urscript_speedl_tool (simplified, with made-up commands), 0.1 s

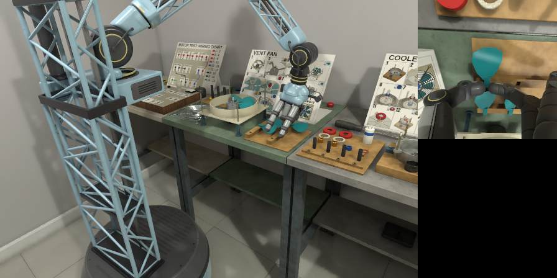R 293 487 1066, -11 99 9, -68 -1 -74, 4, tips 0 -16 158, 30 121 160, 0 12 160, -30 121 160. Camera 1322, -4 45 89, 100 8 0

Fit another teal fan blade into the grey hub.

speedl(in_tool([-0.029, 0.017, -0.092, -0.05, -0.01, -0.26]), a=5)
rq_move(255)
set_thumb([0.000, 0.000, 0.000])
set_index([0.000, 0.000, 0.000])
set_middle([0.000, 0.000, 0.000])
set_ring([0.000, 0.000, 0.000])
